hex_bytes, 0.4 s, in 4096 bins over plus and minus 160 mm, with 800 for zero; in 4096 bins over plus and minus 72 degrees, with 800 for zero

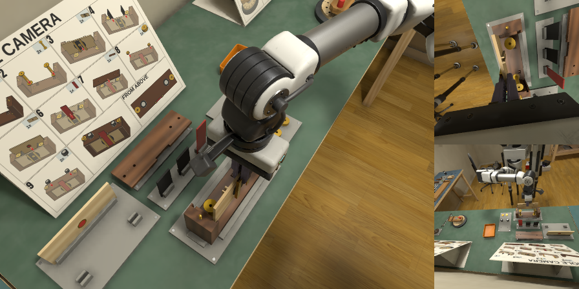R 46 511 264, 0 100 0, -82 0 57, 4. Camera 636, 1 85 53, 100 -1 0

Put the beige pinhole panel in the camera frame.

7FA7F5940800800800FF3
